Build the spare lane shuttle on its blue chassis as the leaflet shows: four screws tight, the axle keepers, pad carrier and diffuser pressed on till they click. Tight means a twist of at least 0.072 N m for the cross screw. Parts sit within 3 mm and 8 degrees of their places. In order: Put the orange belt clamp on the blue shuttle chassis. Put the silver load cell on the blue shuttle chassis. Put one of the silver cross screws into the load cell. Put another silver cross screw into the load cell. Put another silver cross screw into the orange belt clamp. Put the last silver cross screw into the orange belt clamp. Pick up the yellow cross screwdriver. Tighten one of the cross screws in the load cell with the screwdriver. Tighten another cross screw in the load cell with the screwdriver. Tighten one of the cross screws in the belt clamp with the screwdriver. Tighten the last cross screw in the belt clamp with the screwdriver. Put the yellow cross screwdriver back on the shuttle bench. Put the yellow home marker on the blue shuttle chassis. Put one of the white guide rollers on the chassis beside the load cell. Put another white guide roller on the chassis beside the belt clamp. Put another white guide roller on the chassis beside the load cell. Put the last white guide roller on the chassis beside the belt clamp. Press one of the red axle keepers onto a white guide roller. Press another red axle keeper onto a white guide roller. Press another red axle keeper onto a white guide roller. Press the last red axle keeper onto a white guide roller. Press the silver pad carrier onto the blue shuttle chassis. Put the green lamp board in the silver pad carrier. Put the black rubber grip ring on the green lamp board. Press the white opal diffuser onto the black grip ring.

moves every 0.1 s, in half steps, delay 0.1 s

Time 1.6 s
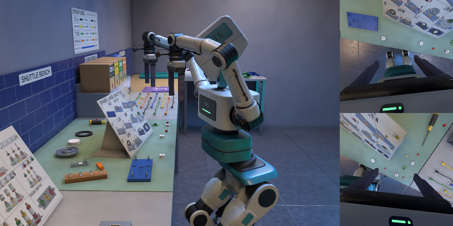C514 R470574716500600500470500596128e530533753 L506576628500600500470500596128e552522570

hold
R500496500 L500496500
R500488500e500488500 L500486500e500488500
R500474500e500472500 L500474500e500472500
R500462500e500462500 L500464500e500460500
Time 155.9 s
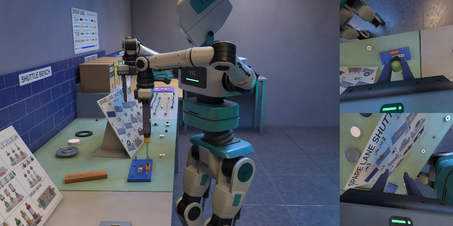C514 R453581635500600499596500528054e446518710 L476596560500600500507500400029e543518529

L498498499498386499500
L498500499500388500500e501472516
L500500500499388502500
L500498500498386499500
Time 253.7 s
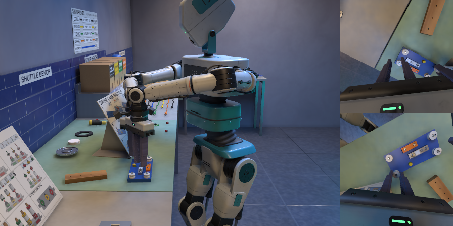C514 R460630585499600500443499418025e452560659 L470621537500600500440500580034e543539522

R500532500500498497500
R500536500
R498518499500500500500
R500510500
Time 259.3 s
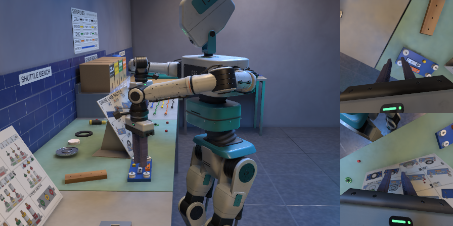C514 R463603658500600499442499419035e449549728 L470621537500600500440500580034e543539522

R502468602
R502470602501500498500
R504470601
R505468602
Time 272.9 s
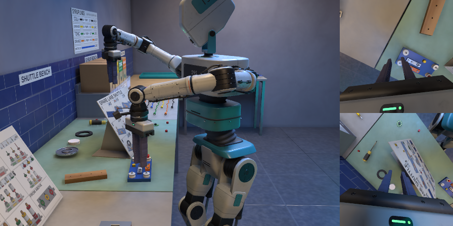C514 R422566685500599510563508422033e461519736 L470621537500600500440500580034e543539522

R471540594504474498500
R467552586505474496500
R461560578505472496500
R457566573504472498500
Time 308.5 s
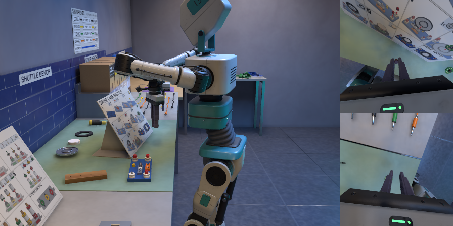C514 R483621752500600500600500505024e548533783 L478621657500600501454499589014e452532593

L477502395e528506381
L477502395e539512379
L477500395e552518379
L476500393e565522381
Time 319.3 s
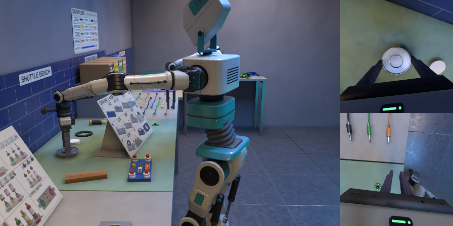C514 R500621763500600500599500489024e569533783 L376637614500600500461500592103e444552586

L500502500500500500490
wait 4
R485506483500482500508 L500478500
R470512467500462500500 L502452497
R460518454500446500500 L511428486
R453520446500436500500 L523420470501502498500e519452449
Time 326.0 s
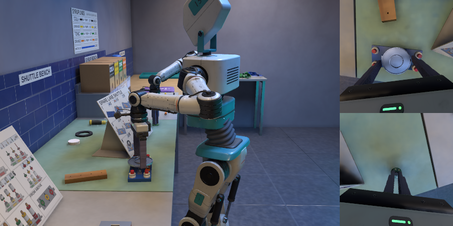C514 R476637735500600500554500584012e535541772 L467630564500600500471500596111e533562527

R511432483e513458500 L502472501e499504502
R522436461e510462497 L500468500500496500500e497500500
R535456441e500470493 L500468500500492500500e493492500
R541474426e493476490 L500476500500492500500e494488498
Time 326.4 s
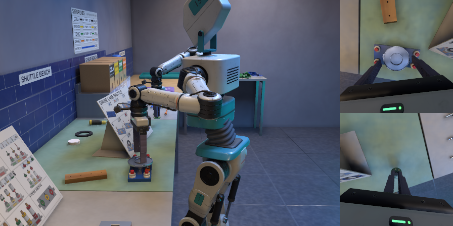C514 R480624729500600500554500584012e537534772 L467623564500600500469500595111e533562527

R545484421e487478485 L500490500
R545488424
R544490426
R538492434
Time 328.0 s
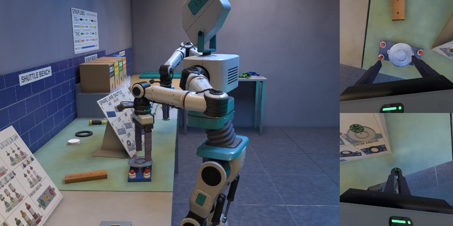C514 R492619699500600500549500587012e525527763 L472621559500600500461500592111e538561526

R498500499 B500500547
B500500554
B500500560
L501500498 B500500565
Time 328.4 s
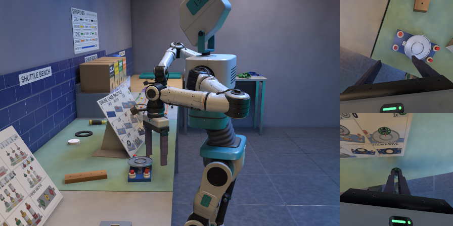C514 R485619688500600500535499594012e509527757 L487621547500600500448500585111e556561524

B500500570
B500500574
B500500577
B500500580
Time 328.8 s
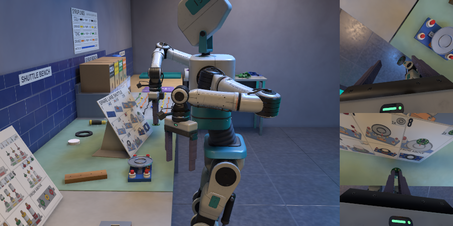C514 R479619671500600501514499599012e488527744 L511621534500600500430500572111e582561526

B500500581
B500500582
B500500581
B500500580
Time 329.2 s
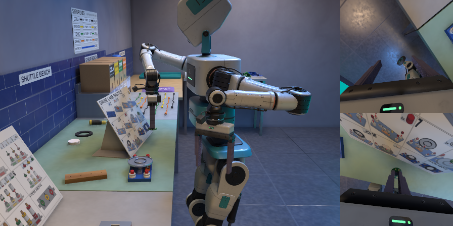C514 R476619650500600501489499599012e467527723 L541621525499600500415500552111e612561536

B500500578
B500500576
B500500572
B500500568
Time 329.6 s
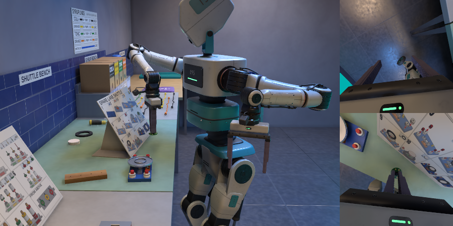C514 R478619631500600501466499594012e452527699 L571621524499600500405499531111e638561552

B500500563
B500500557
B500500550
L499500502 B500500543
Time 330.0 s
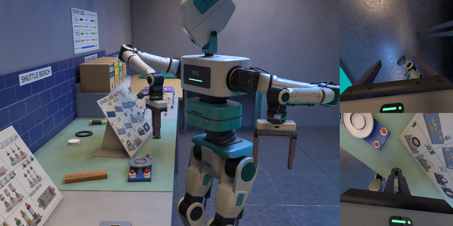C514 R483619616500600501449499586012e444527677 L594621529499600500401499513111e655561569

B500500536
B500500528
L498500499 B500500520
B500500512
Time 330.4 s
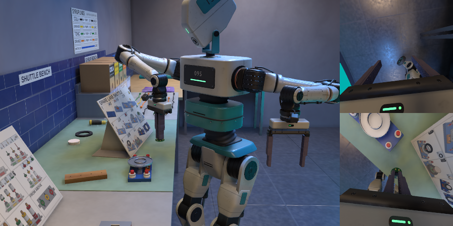C514 R487619608500600501440499580012e442527663 L606621533500600500400500503111e664561580

R499500502 L498500499
hold
hold
hold
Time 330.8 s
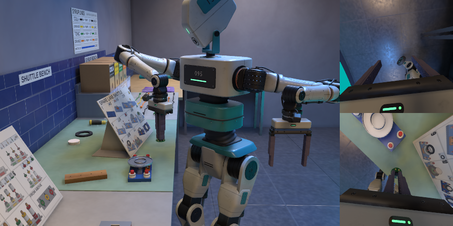C514 R487619607500600500439500579012e442527661 L607621533500600500400500501111e665560581

R490502477
R476504452500498500500
R465506430500496500500
R459508416500496500500
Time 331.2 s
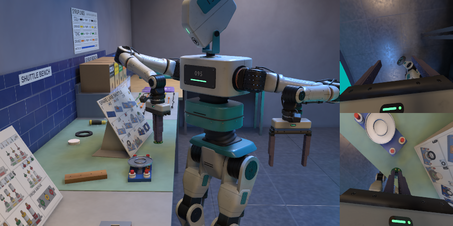C514 R484620600500600501438499579012e442528659 L607621533500600500400500501111e665560581

R455510408499496502500
R454510405497494500500
R454508405497494500500e527524445
R456508409e532520444
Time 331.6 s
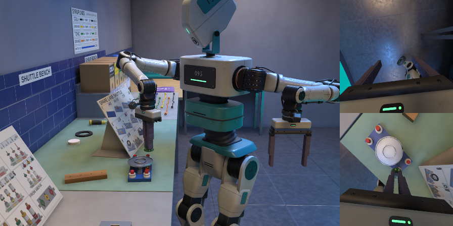C514 R474622580501600501436500577012e446534648 L607621533500600500400500501111e665560581

R463506424498496503500
R472504441
R484502468
hold
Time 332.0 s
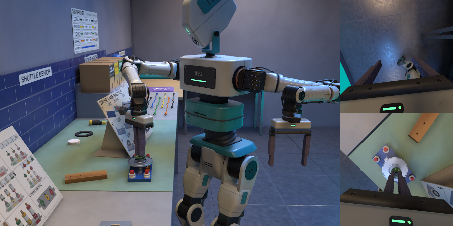C514 R467623566500600501434499575012e452539638 L607621533500600500400500501111e665560581

R498500499
hold
hold
R504508498500498500500
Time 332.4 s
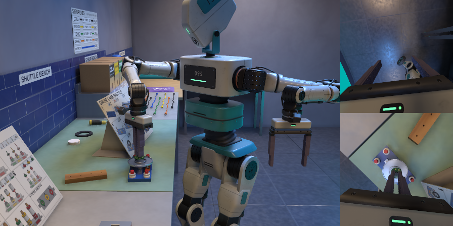C514 R467623565500600500434500575012e453539637 L607621533500600500400500501111e665560581

R506514495498496499500
R505514496
R501512498
R500512500
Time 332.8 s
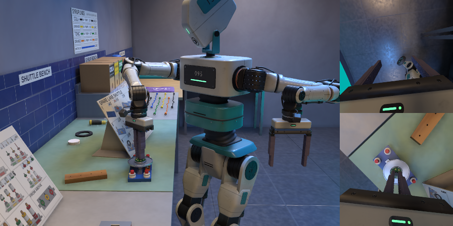C514 R467626564500600500433500574012e453541636 L607621533500600500400500501111e665560581

R500512500
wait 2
R500504500500500500510
R500504500500500500508
hold
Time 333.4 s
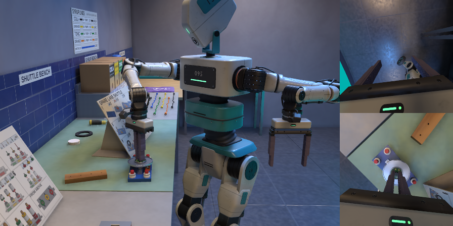C514 R467627564500600500433500574012e453542636 L607621533500600500400500501111e665560581

hold
R500500500
R500490500
R499480502
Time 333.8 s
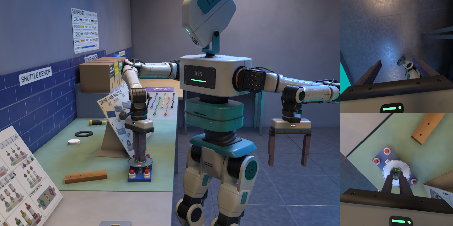C514 R467628564500600500433500574020e453542636 L607621533500600500400500501111e665560581

R493468512500502500500
R485456523500506500540
R473446542501512498540
R463438558501518498540
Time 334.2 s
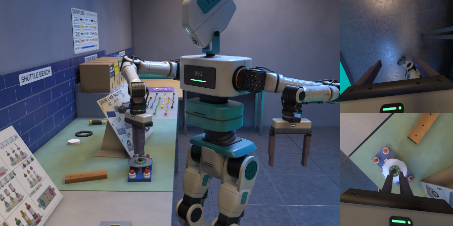C514 R466621567500600499434500575020e451538639 L607621533500600500400500501111e665560581

R459434567500520500540
R458434568502520501540
R457434570503520500540e479458570
R457434570503520500523
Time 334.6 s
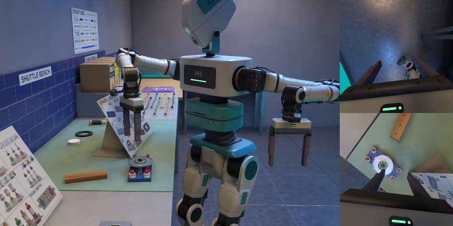C514 R457607581500600499446501584092e444529654 L607621533500600500400500501111e665560581

R457434570501520498500
R457434570501522498500
R457434570503522500500
R458434568503520500500
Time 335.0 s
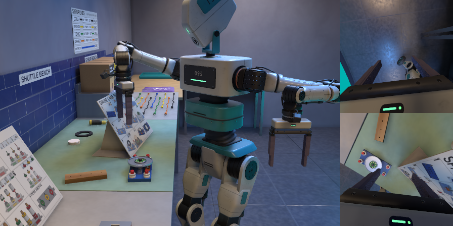C514 R448592596500600499460501591115e440522671 L607621533500600500400500501111e665560581

R456436567502520501500e503478565
R453436568502520501500e505478562
R451436568501520498500e506484555
R445438566501520498500
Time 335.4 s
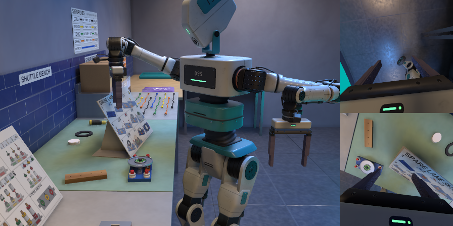C514 R438578611500600499474500597115e441518686 L607621533500600500400500501111e665560581

R442444566503520500500
R440450565502520501500
R435476569502520501500
R433504572502520501500
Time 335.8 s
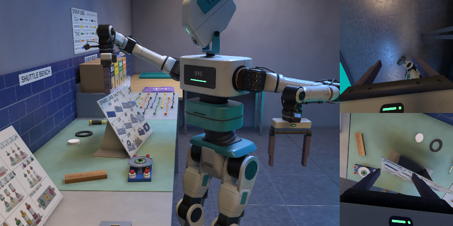C514 R426565626500600500489500599115e442517697 L607621533500600500400500501111e665560581

R437534570502520501500e499524547
R442554566500522500500e501528551
R449562564500520500500
R452566566502520501500
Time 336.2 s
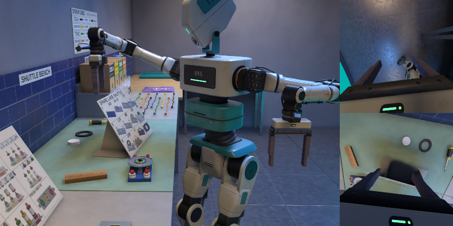C514 R412571641501600500505500600115e442522707 L607621533500600500400500501111e665560581

R453566568502520501500
R452566566502520501500
R452566566500520500500
R452566566500518500500
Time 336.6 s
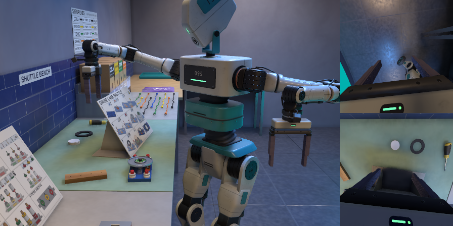C514 R401585656500600500520500598115e442531717 L607621533500600500400500501111e665560581

R453566568500512503500
R453564568
R453564568e507518520
R453566565500500500500
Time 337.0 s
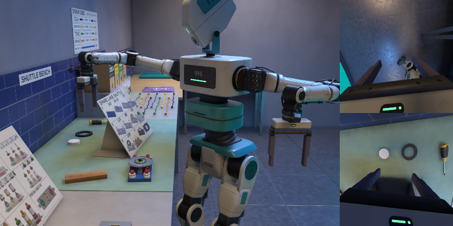C514 R391600670500600500529500596115e444538724 L607621533500600500400500501111e665560581

R453566565
R456568564
R463576552
R472582539
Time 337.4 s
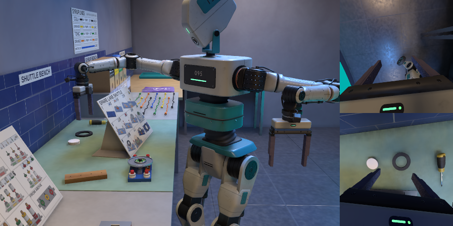C514 R381615685501600500529500596115e444542725 L607621533500600500400500501111e665560581

R484574521
R494558508
R497532500
R500510500
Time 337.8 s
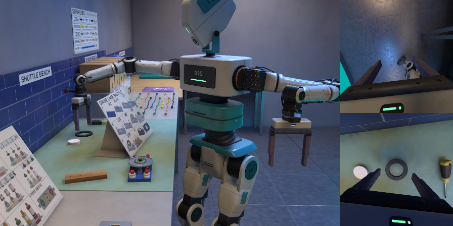C514 R377631690501600500529500596115e442546723 L607621533500600500400500501111e665560581

hold
hold
R497514500
R497528500
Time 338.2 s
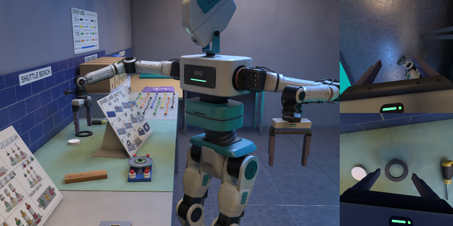C514 R377632690500600500529500596115e442546723 L607621533500600500400500501111e665560581

R500534500
R500530500500500500467
R500520500
R500510500
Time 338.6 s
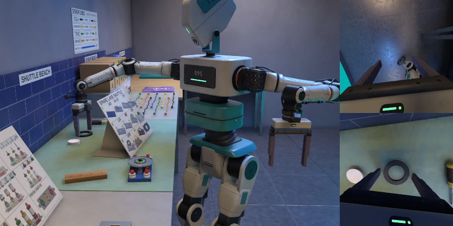C514 R377638691500600500529500596115e441548721 L607621533500600500400500501111e665560581

hold
hold
hold
hold
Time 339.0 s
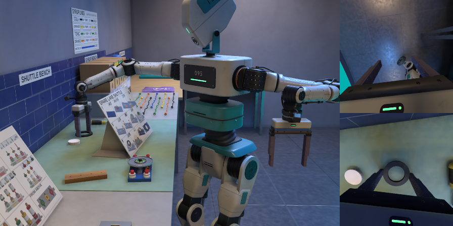C514 R377640691500600500529500596093e441549721 L607621533500600500400500501111e665560581

hold
hold
hold
R500476500
